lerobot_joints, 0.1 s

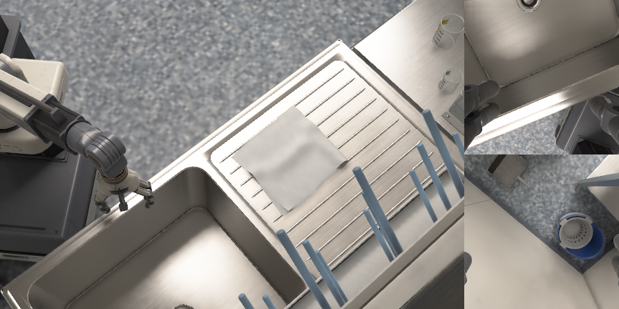R joints -18 109 225 0 -109 -72, 630 23 1022, 0 0 -100, 0 100 0, 126, tips 0 -75 146, 12 74 147, -12 74 147. L joints 58 114 99 5 -107 52, 336 584 1029, 13 6 -99, 31 -95 -1, 84, tips 0 54 146, 12 -47 147, -12 -47 147. Torso joints 549. Camera 808 888 2418, -41 -4 -91, -9 100 0
{"right_j1.pos": -18.4, "right_j2.pos": 108.8, "right_j3.pos": 225.1, "right_j4.pos": 0.0, "right_j5.pos": -108.9, "right_j6.pos": -71.6, "right_grip.pos": 100, "right_thumb_x.pos": 0.0, "right_thumb_y.pos": -74.9, "right_thumb_z.pos": 145.6, "right_index_x.pos": 11.5, "right_index_y.pos": 73.6, "right_index_z.pos": 146.7, "right_middle_x.pos": -11.5, "right_middle_y.pos": 73.6, "right_middle_z.pos": 146.7, "left_j1.pos": 57.6, "left_j2.pos": 114.2, "left_j3.pos": 98.8, "left_j4.pos": 4.8, "left_j5.pos": -107.4, "left_j6.pos": 52.0, "left_grip.pos": 66, "left_thumb_x.pos": 0.0, "left_thumb_y.pos": 54.2, "left_thumb_z.pos": 146.0, "left_index_x.pos": 11.5, "left_index_y.pos": -46.6, "left_index_z.pos": 146.9, "left_middle_x.pos": -11.5, "left_middle_y.pos": -46.6, "left_middle_z.pos": 146.9, "t1.pos": 549.3}

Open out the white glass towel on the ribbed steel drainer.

{"right_j1.pos": -18.4, "right_j2.pos": 108.8, "right_j3.pos": 225.1, "right_j4.pos": 0.0, "right_j5.pos": -108.9, "right_j6.pos": -71.6, "right_grip.pos": 100, "right_thumb_x.pos": 0.0, "right_thumb_y.pos": -74.9, "right_thumb_z.pos": 145.6, "right_index_x.pos": 11.5, "right_index_y.pos": 73.6, "right_index_z.pos": 146.8, "right_middle_x.pos": -11.5, "right_middle_y.pos": 73.6, "right_middle_z.pos": 146.8, "left_j1.pos": 63.9, "left_j2.pos": 113.6, "left_j3.pos": 112.4, "left_j4.pos": 6.3, "left_j5.pos": -104.2, "left_j6.pos": 52.6, "left_grip.pos": 57, "left_thumb_x.pos": 0.0, "left_thumb_y.pos": 46.2, "left_thumb_z.pos": 146.0, "left_index_x.pos": 11.5, "left_index_y.pos": -42.6, "left_index_z.pos": 146.9, "left_middle_x.pos": -11.5, "left_middle_y.pos": -42.6, "left_middle_z.pos": 146.9, "t1.pos": 549.3}
